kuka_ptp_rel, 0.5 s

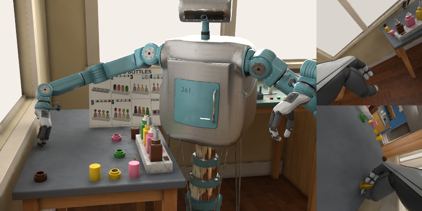R joints 19 70 -17 63 114 -59 -103, 451 -576 17, 30 -17 -94, 50 87 0, 19, tips 15 30 124, 21 65 125, 4 62 125. L joints -10 55 46 133 85 -94 -8, 329 389 198, 0 0 -100, -87 50 0, 31, tips 15 -24 124, 21 -70 125, 4 -70 125. Torso joints 334. Base. Camera 1464 605 588, -83 -49 -26, -51 86 1

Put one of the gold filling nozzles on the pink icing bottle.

R: PTP_REL {A1 0.06, A2 -0.04, A3 -0.01, A4 -0.07, A5 -0.02, A6 -0.04, A7 -0.03}
R: GRIP(14.0)
R: SET_thumb({thumb_x 0.1, thumb_y -1.6, thumb_z 0.1})
R: SET_index({index_x 0.0, index_y 1.3, index_z 0.4})
R: SET_middle({middle_x 0.0, middle_y -7.8, middle_z 0.2})
L: GRIP(31.2)
